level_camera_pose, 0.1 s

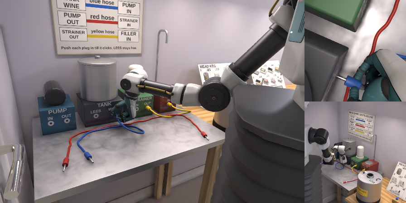R -147 393 795, -78 62 -9, 57 76 31, 4, tips 17 33 106, 18 59 108, 7 45 62, -10 43 56, -22 42 51. Base. Camera 433, 2 35 93, 100 -6 0
R463598449422562491557576531004t500500500i500500500m500500500r500500500l500500500 B500500500

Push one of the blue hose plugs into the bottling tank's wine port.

R463598451421561492556576532000t503519489i505480487r500499500
